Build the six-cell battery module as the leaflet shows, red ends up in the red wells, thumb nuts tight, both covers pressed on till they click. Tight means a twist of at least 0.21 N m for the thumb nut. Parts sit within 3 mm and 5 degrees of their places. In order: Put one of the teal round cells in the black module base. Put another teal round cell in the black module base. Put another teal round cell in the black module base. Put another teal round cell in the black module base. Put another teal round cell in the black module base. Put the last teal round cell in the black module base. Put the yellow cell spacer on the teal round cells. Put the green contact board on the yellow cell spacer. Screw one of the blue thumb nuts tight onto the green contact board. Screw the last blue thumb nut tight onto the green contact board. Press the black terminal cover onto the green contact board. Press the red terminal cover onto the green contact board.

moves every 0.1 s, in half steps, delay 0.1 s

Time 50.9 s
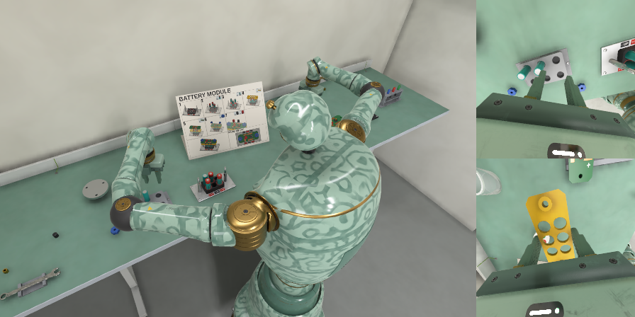C545 R596707551501600500568499426057e641653494 L422713425500600500599500487038e434662353

L476532493500516502500
L492526498
hold
L500500500500500500500
hold
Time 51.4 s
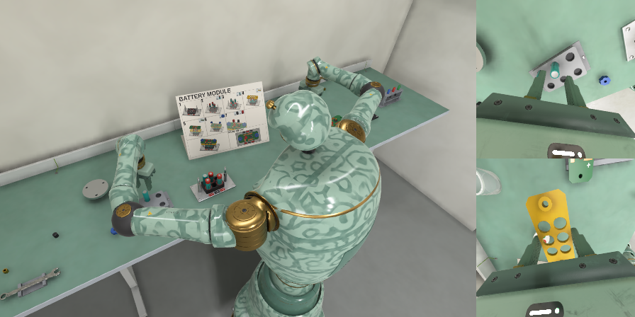C545 R596707551501600500568499426057e641653494 L417717423500600500597500475038e435665353

hold
L500516500
L500532500
L500540500
L500534500
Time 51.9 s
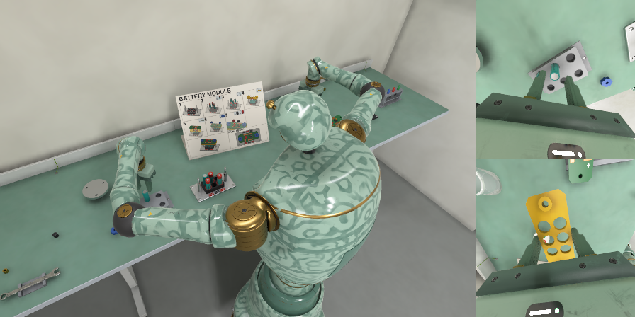C545 R596707551501600500568499426057e641653494 L417722423500600500597500475038e435667353

L500522498
hold
L500502498
hold
L500500500500500500462
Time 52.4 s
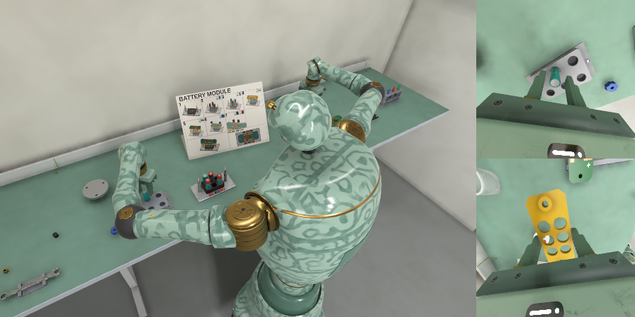C545 R596707551501600500568499426057e641653494 L417726423500600500597500475038e435669353

hold
hold
hold
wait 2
L500478498
L500454496
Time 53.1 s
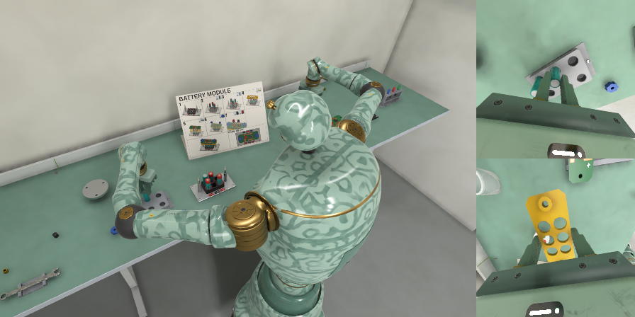C545 R596707551501600500568499426057e641653494 L417726423500600500597500475020e435668353

L500422498
L506400502
L526394511
L551406520
L585442535
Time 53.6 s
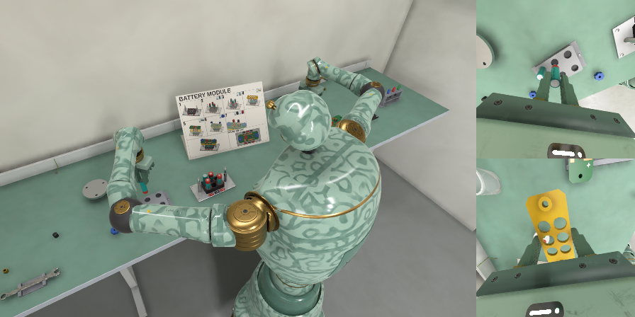C545 R596707551501600500568499426057e641653494 L420704424500600500597500475020e434656354

L611478544
L624496550
L626498550
L628500550
L626500550e522492571
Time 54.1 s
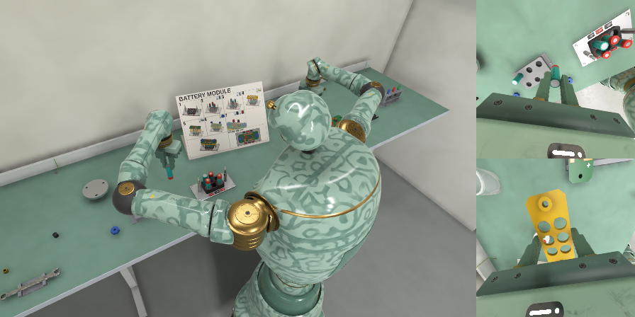C545 R596707551501600500568499426057e641653494 L449699436499600500597500475020e437651367

L628500552e531494581
L628502552
L618504546
L599512539
L561532524
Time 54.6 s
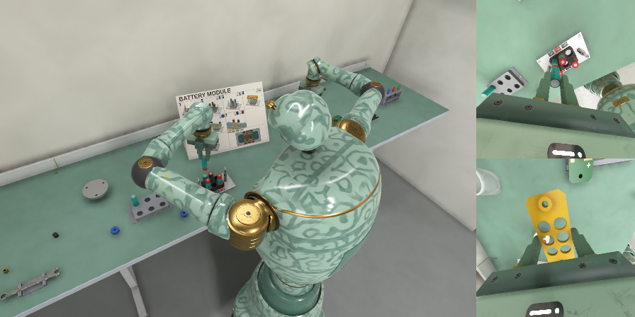C545 R596707551501600500568499426057e641652494 L480700449499600499597500475020e446649387

L526554509
L506560502
L500556498
L500550498
L500542498
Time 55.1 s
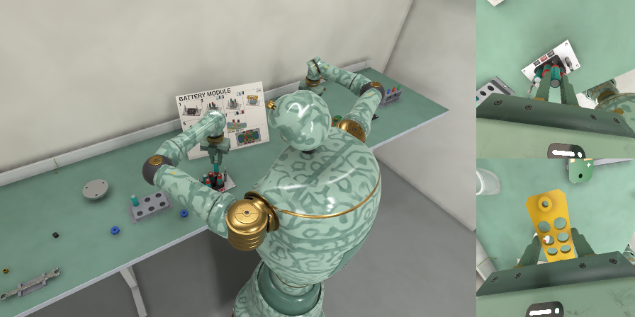C545 R596707551501600500568499426057e641652494 L486714451500600500597500475020e448659389

L500524498
hold
hold
hold
L500502500
L500506500
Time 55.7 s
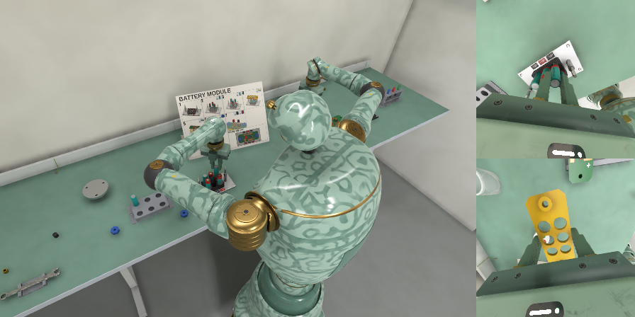C545 R596707551501600500568499426057e641652494 L486718451500600500597500475020e448661389

L500508500
L500508500
L502510500
L502510500e502516500
L500510498
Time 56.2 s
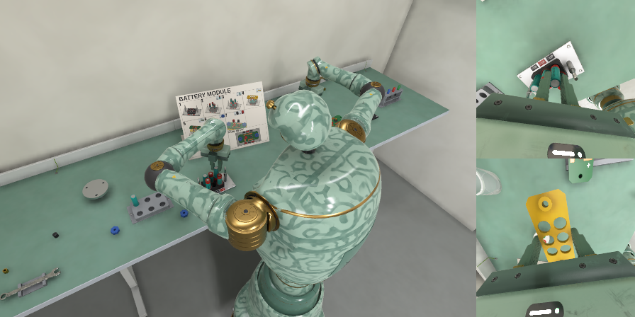C545 R596707551501600500568499426057e641652494 L486721451500600500597500475020e448663389

L500510498
L500510498
L500510498
L500510498
L502510498
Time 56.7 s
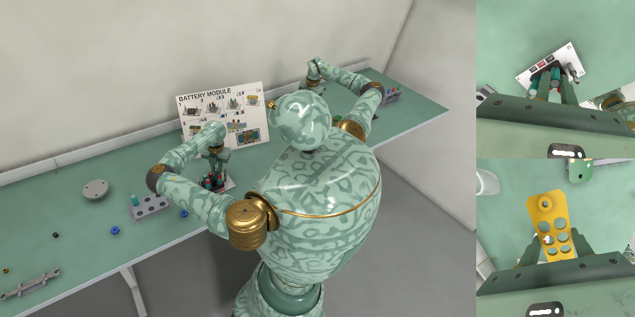C545 R596707551501600500568499426057e641652494 L486724451500600500597500475020e448666389

L502508498
hold
hold
hold
L500498498500500500514
L500498498500500500506
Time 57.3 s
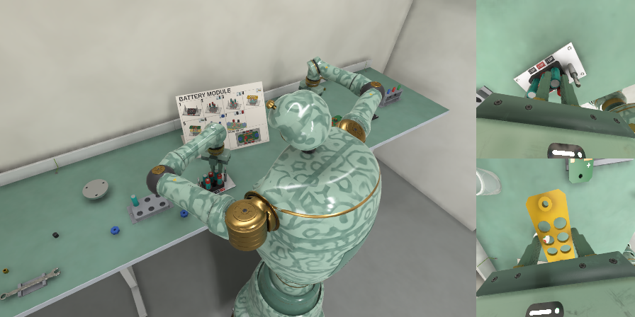C545 R596707551501600500568499426057e641652494 L486725451500600500597500475020e449667389

hold
hold
L500488498
L500470500
L492450496500498500512
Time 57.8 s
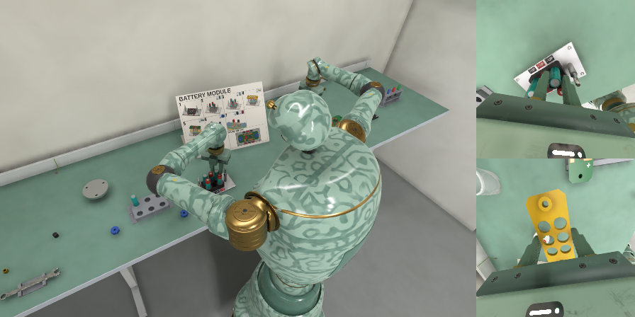C545 R596707551501600500568499426057e641652494 L486724451500600500597500475026e448665389

L482436491500496500500
L451444476500488500500
L417470461500476500500
L388492450498466500500
L378498446498464500500
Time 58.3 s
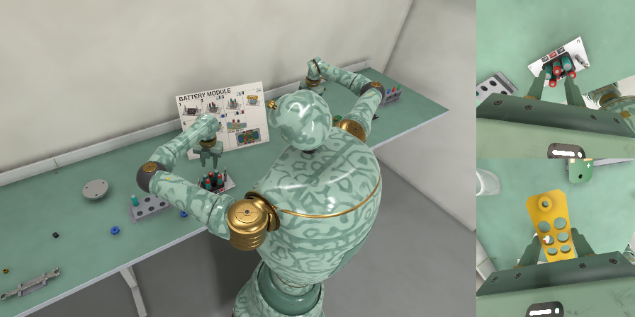C545 R596707551501600500568499426057e641652494 L473712445500600500599500487038e441657377

L376498444500464500500
L374498442500464500500
L374500442500464500500e482508429
L376500444498466500500
L376500442498466502500
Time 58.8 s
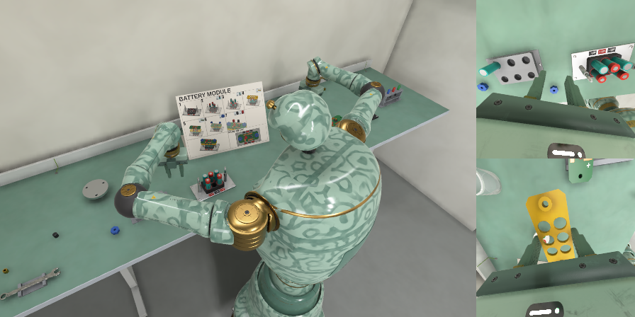C545 R596707551501600500568499426057e641652494 L441712432501600500598499519038e435657357

L376498442500464502500
L382500446500464502500
L392502449500468502500
L419514463500476502500
L455530479
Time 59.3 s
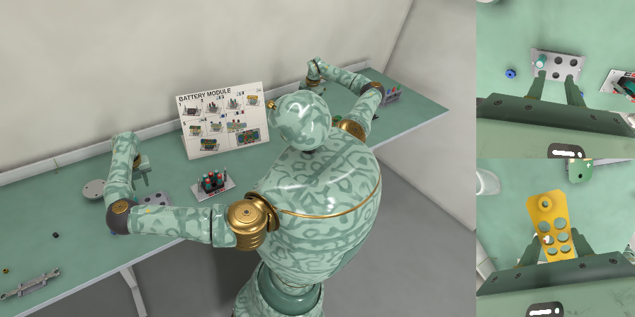C545 R596707551501600500568499426057e641652494 L410712418500600500588500548038e434658349

L484530493
L498516500
L500502500
L502498500500500500500
hold
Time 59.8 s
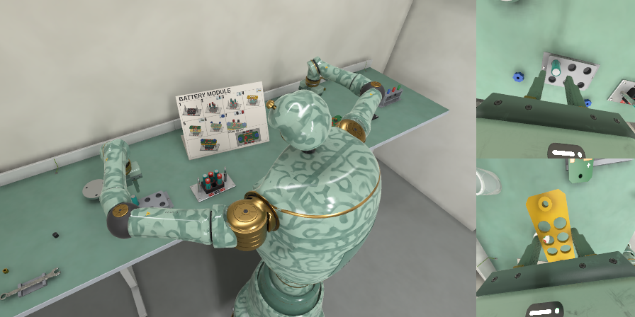C545 R596707551501600500568499426057e641652494 L407717416500600500586500550038e434660349

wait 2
L500512500
L500526500
L500534500
L500530500
L500518500
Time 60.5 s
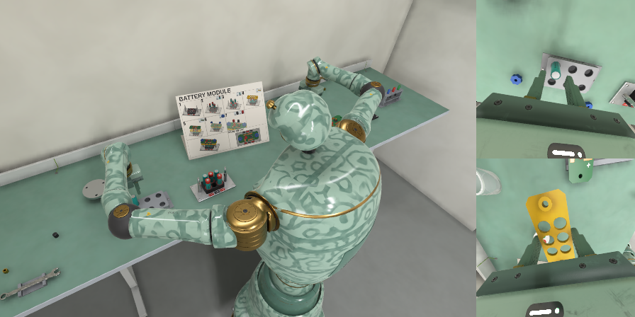C545 R596707551501600500568499426057e641652494 L406723417500600500587500550038e434663350

L500508498
hold
hold
L500498500500500500462
hold
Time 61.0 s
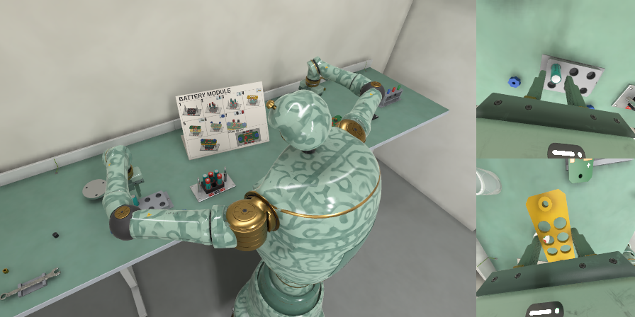C545 R596707551501600500568499426057e641652494 L406724417500600500587500550038e434664350

hold
hold
hold
hold
L500482498
L498460498
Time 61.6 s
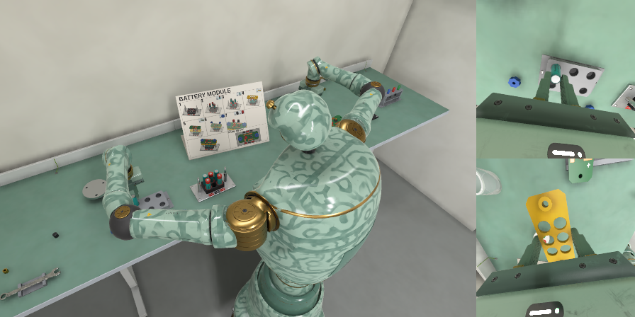C545 R596707551501600500568499426057e641652494 L406723417500600500587500550020e434663350

L498432498
L504410500
L518396503
L538398511
L573430524
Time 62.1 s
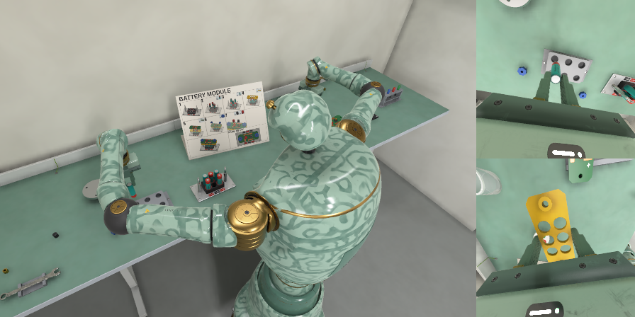C545 R596707551501600500568499426057e641652494 L409701418500600500586500550020e434653349

L605470535
L621496540
L625500540
L627500540
L629500538
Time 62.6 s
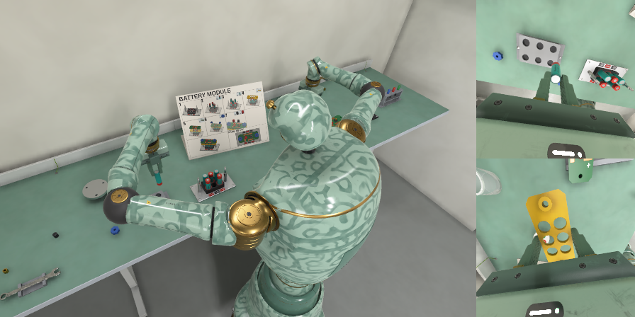C545 R596707551501600500568499426057e641652494 L439698427499600500586501550020e435648354

L629500540
L627500540
L627498540
L623500540
L609506534
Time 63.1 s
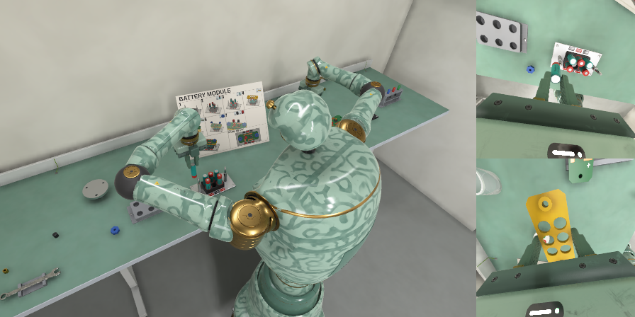C545 R596707551501600500568499426057e641652494 L471698437500600500586501550020e440642371

L587516527
L553536516
L522554507
L504560500
L500554498
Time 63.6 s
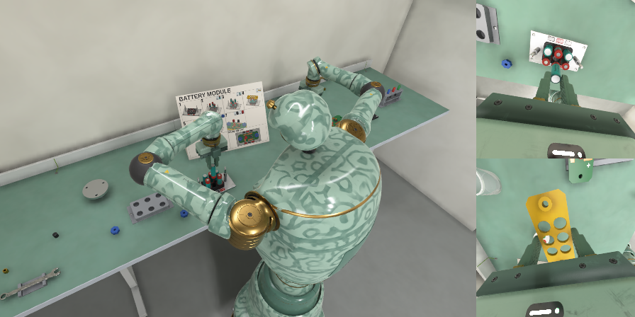C545 R596707551501600500568499426057e641652494 L483708441500600500587500550020e443647381

L500546498
L502538498
L500524498
L500508500
hold
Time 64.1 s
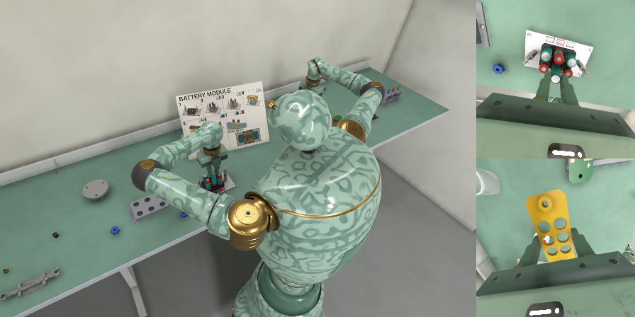C545 R596707551501600500568499426057e641652494 L483716441500600500587500550020e443652381

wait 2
L500502498e500510500
L500506500
L500510500
L500510500
L500508498
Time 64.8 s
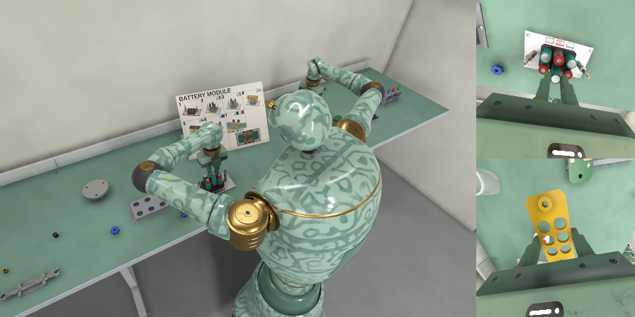C545 R596707551501600500568499426057e641652494 L483718442500600500587500550020e443655381

L500508498
L502508498
L502510500
L500508500
L500508498
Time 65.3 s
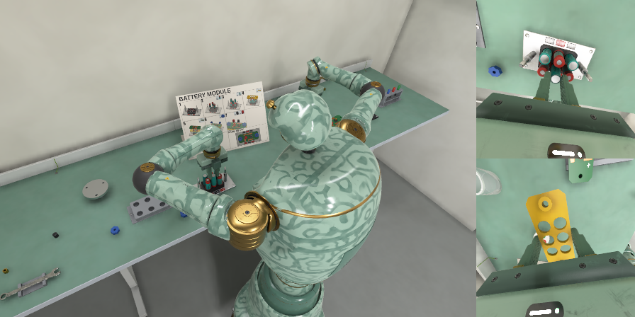C545 R596707551501600500568499426057e641652494 L483721442500600500587500550020e443656381

hold
hold
hold
L500500500500500500515
L500500500500500500508
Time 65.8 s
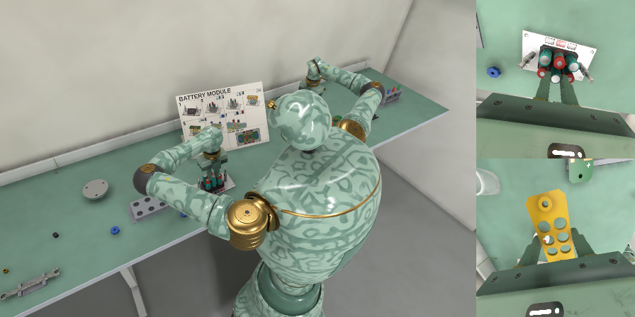C545 R596707551501600500568499426057e641652494 L483721441500600500587500550022e443657381

hold
hold
R492498490 L502490498
R475500475500502500500 L502474498
R450500452 L498452496
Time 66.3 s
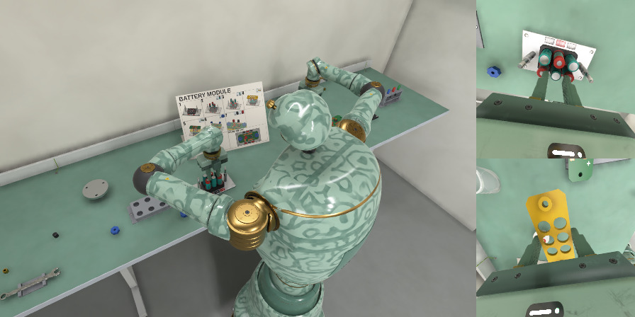C545 R594707549501600500567499426057e642652494 L483719441500600500587500550028e443655381

R428502430500504500500 L494434492
R413502415500504500500 L479438471
R405500409500504502500 L458460439
R401498405498506502500 L441480414
R399498405498506502500 L433494400
